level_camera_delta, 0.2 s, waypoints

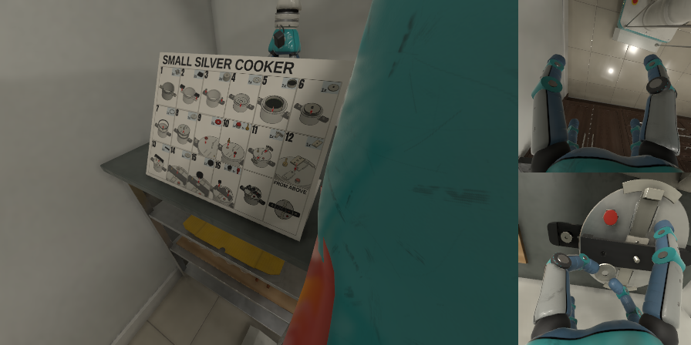R 67 109 563, 0 100 0, -49 0 87, 23, tips 0 -19 111, 83 0 118, 0 17 111, -83 0 119. L -344 143 -231, 0 100 0, 87 0 50, 126, tips 0 73 123, 73 0 123, 0 -73 123, -73 0 123. Base. Head -60 38. Camera 292, 0 62 79, 100 0 0

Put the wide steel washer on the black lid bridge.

R500500500500500500485t500503498i500500500m500496498r500500500 L500500500 B503500500 E501500
